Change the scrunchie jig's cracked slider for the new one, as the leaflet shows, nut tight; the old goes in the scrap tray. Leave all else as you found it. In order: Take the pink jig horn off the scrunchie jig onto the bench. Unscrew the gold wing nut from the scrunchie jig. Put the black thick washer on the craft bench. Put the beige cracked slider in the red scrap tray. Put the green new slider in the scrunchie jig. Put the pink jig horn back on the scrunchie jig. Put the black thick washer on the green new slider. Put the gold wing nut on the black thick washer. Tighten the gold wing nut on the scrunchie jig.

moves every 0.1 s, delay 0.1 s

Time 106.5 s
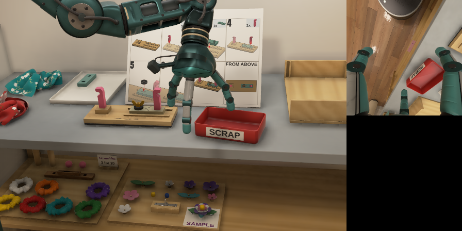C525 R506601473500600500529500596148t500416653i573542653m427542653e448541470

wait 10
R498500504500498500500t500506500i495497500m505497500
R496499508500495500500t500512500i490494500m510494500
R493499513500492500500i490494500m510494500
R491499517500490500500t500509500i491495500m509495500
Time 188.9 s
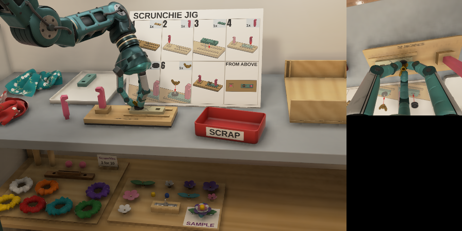C525 R466617531501600500436500576012t500484653i512507654m487507653e418550490

Rt500502499i494497498m502499499
Rt500506498i494496496m506496497
Rt500509496i490494493m510494495
Rm510494495
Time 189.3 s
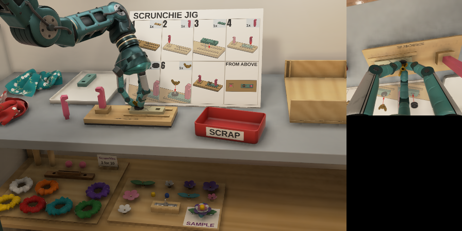C525 R466617531501600500436500576010t500484653i510506654m489507653e418550490

Rm509494495
Rt500507497
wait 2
R500500500500498500500
R500500500500494500500
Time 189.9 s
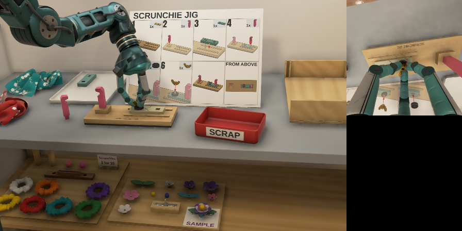C525 R466618531501600500435500576009t500485652i509505653m489506653e418550490

R500500500500490500500t500506497i492495495m507495496
R500499500500487500500t500505498i494496496m506496497
R500499500500485500500m506495497
R500500499500484500500t500506498m506495497
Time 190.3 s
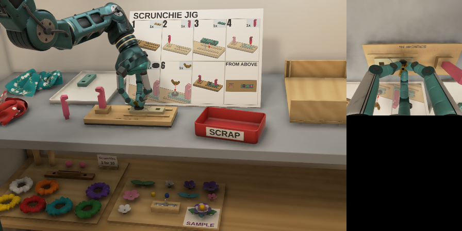C525 R466617531500600500424500565009t500484653i509505653m489506652e416552488

R500500499500483500500i493496496m505495497
R500500499500483500500m505495497
R500500499500484500500m505495497
R500500499500484500500m505495497
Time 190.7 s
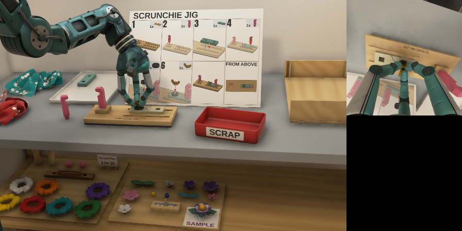C525 R466617531500600500410500543009t500484653i509505653m489506653e414554484

R500499499500483500500m505495497
R499499499500483500500i493495496m506495496
R499500499501483500500t500507497i493495497m506495497
R499500499501483500500m506494497
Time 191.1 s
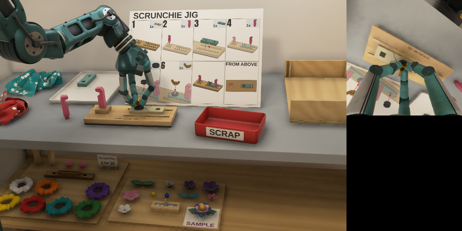C525 R466617530500600500402500519009t500484653i509505653m489506653e411556480

R500500499500483500500t500506497i495496497m505495497
R500500500500483500500i495496497m505494497
R500500500500483500500t500507497i495496497m505494497
R500500500500484500500i495496497m505494497
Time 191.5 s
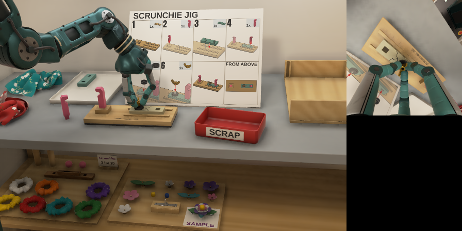C525 R466617530500600500400500493009t500484653i509505653m489506653e409558476

R500500499500484500500i495496497m505494497
R499500499500483500500i495496497m505494497
R499500499501483500500i496496497m505494497
R500500499501483500500i495496497m505494497
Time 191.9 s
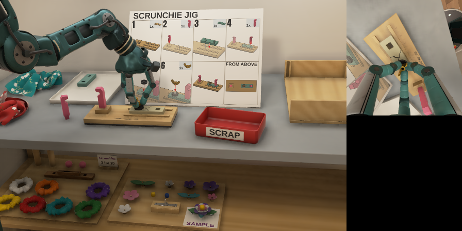C525 R466617530500600500405500468009t500484653i509505653m489506653e408559473

R500500499500485500500t500508496i495495496m506493496
R499500499500487500500i496496497m505494496
R499500499500489500500i495495497m506493496
R499500500500492500500t500509496i494495497m506493496
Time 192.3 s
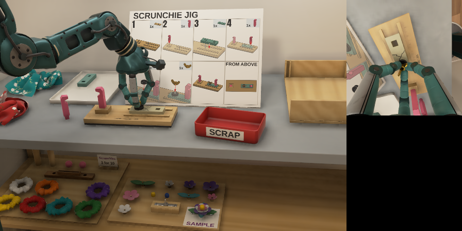C525 R466617530500600500413500450009t500484653i509505653m490506653e408560470

R499499500500496500500i494494497m506493496
Rt500507497i497496498m504495497
R499499500t500508497i496496497m504494497
R499498500i496495497m505494497
Rt500509496i495494496m506493496
R499498500t500510495i494494496m506493496
Ri495494496m506493496
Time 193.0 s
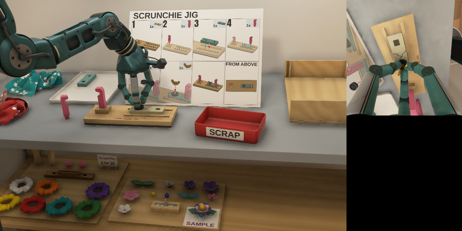C525 R466617530500600500417500444009t500483653i509505653m490506652e408560470

Ri495494497m505493496
Ri495494497m505493496
Ri495494497m505492496
Ri495494497m505492496
Ri495494496m505493496
Ri496494496m505493496
Ri496494496m505493496
R499499500i496494497m505493496
Ri496493497m505493496
Ri496493497m505493496
Ri496493497m505493497
Rt500509496i497494497m504494497
Rt500504499i499498499m502497499
Rt500499500i501500500m500500499
Rt500499500m499501500
Rt500498500i502501500m498501500
R500500500t500498499i502501500m498501500
Rt500496499i505503500m495503500
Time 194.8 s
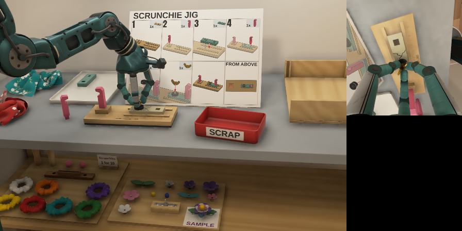C525 R466617530500600500417500444013t500481654i510506653m488507653e408560470

Rt500491499i511507500m490505500
Rt500487500i515509500m486508500
Rt500488500i515509500m486508500
Rt500494500
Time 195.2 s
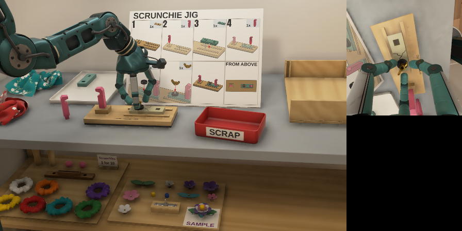C525 R466617530500600500417500444036t500470653i521512653m478513652e408560470

Rm495503500
hold
hold
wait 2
R500502500
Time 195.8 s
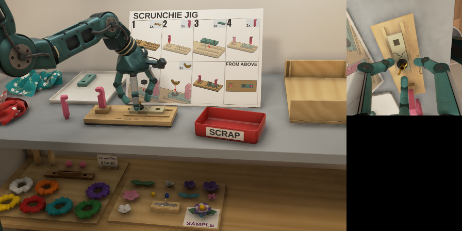C525 R466617530500600500417500444050t500466653i529517653m471517652e408560470

R500502500500504500500
R500500501500510500500
R500500501500517500500
R500500500500523500500
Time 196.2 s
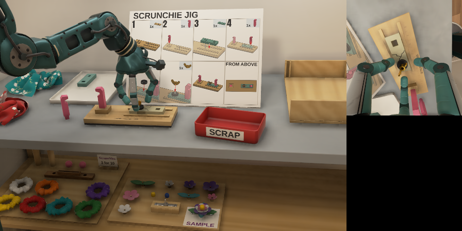C525 R466618530500600500414500450050t500466653i529517653m471517652e408560470

R500500500500528500500
R500499500500531500500
R500500500500533500500
R500500501500533500500
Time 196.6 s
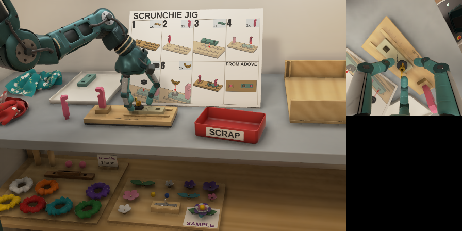C525 R466617530500600501400500495050t500466653i529517653m471517652e409559474

R500500501500533500500
R501499501500533500500
R501499501500533500500
R500500500499532500500
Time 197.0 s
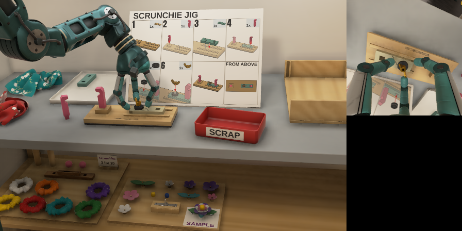C525 R466617530501600501410500544050t500466653i529517653m471517652e412556482

R500500500499532501500
R500499501500533501500
R500499501500533500500
R500500500500532500500
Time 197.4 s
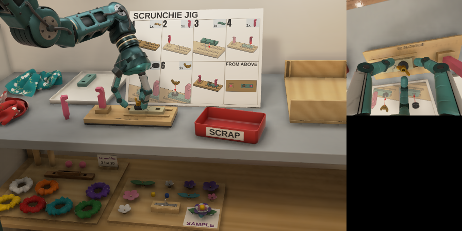C525 R466617530500600500443500582050t500466653i529517653m471517652e418551490

R501500500500530500500
R501500500500527500500
R500500500500522501500
R500500500500516501500
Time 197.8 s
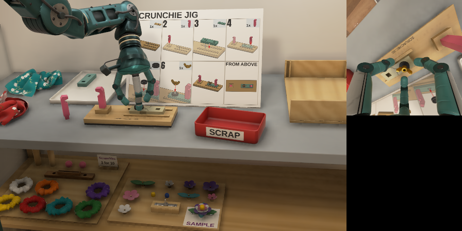C525 R466618530501600500483500598050t500466653i529517653m471517652e424545495

R500500500500509500500
hold
hold
Rt500502500i497499500m501499500
Rt500506500i495497500m504498500
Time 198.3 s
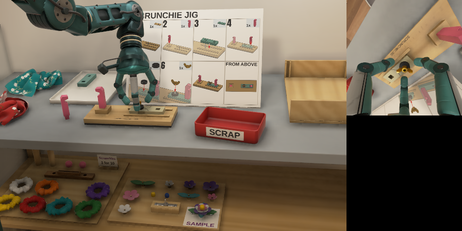C525 R466618530501600500494500600050t500466653i529517653m471517652e426543497

hold
Rt500505500i495497500m504498500
Rt500506500i494497500m504498500
Rt500505500i495497500m504498500
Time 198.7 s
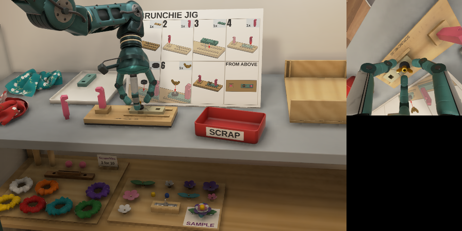C525 R466618530501600500494500600040t500472653i525514653m475515652e426543497

Rt500505500i494497499m504498500
Rt500505500i494497499m504498500
Rt500505500i495497500m504498500
Rt500505500i496497500m504498500
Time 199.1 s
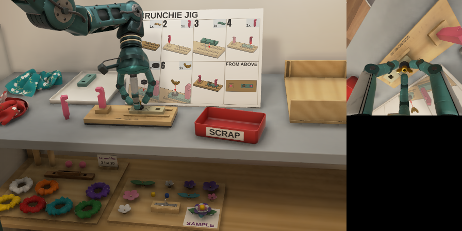C525 R466618530501600500494500600028t500478653i518511653m479512652e426543497

Rt500505500i496498500m504497500
Rt500505500i495497500m504497500
Rt500505500i495497500m504497500
Rt500505500i495497500m504497500
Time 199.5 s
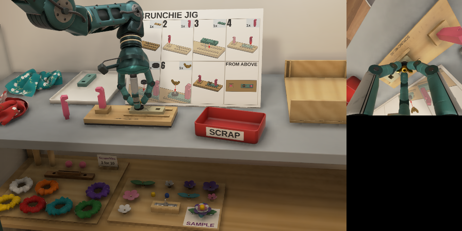C525 R466618530501600500494500600017t500485653i513508653m483510653e426543497

Rt500505500i495497500m505497500
Rt500506499i499500499m500500499
Rt500503499i497499499m502499499
Rt500505497i493496496m507496496
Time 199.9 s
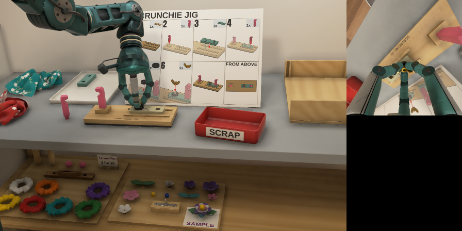C525 R466617530501600500494500600011t500489653i511506654m485509653e426543497

R500500500t500507496i489494494m512493494
Ri489494494
Rm511494495
hold
R500500500500498500500t500504498i493496496m508496497
R500500500500495500500
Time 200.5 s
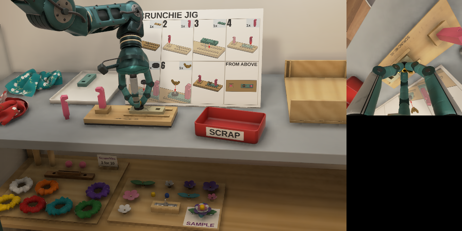C525 R466618530501600500494500600009t500490652i510506653m485508653e426543497

R500499500500491500500
R500499500500488500500m509495496
R500500500500486500500
R501500499500484500500
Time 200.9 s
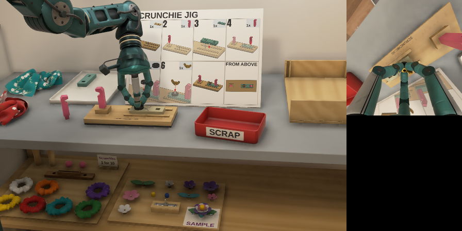C525 R466617530500600500482500598009t500490653i509505653m485509653e424545495

R501499499500483500500
R500499500500483499500i493497497
R500500500500483499500i492497497
R501500500500483500500t500505498i492497497m510495495
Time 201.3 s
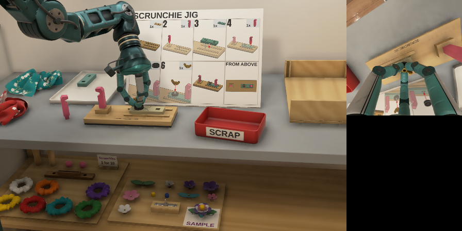C525 R466617530500600500458500591009t500490653i509505652m485509653e421548493

R501499500500483500500i492497496m510495495
R500500500500484500500i492497496m510495495
R500500500500484500500t500505497i492497496
R500500499500483500500i492498496m510495495
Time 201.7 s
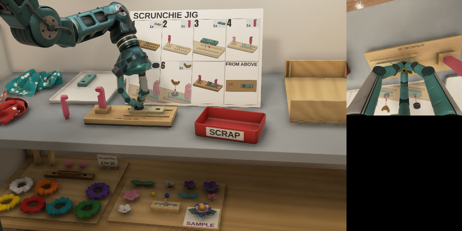C525 R466617529500600500436500577008t500490653i509505653m485509653e418551489

R500500500500483500500i492498496m510495495
R500500500500483500500t500506497i492498496m511494495
R500500500500483500500i492498496
R500500500501484499500i492498496
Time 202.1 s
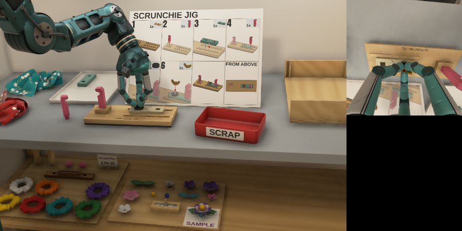C525 R466617529500600500418500558008t500489652i508505653m485509653e415553486

R501500500501484500500i492498496m511494494
R501500500500483500500i492498496
R500500500500483500500i492498496
R500500500500483500500i492498496
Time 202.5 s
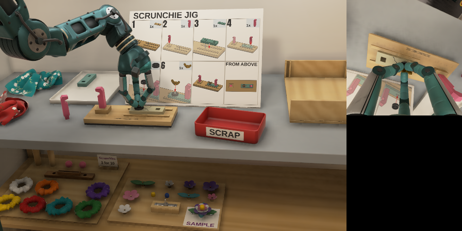C525 R467617529500600500406500535008t500490652i508505652m485509653e413556481

R500500500500484500500i492498496
R500500500500484500500t499506497i492498496
R500500501500483500500t499506497i492498496
R500499501500483500500t499506497i492499496m511493494
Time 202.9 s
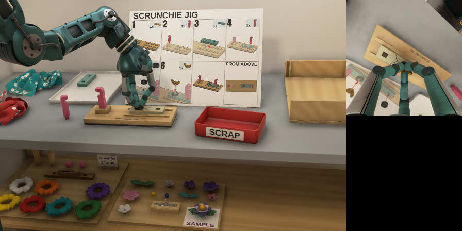C525 R467617529500600500401500510008t500490652i508505652m485509653e411557478

R500499501501484500500t499506497i492499496
R500500501501484500500t499506497i492499496
R500500501500483499500t499506497i492499497m511493494
R500500500500483499500t499506497i492499497
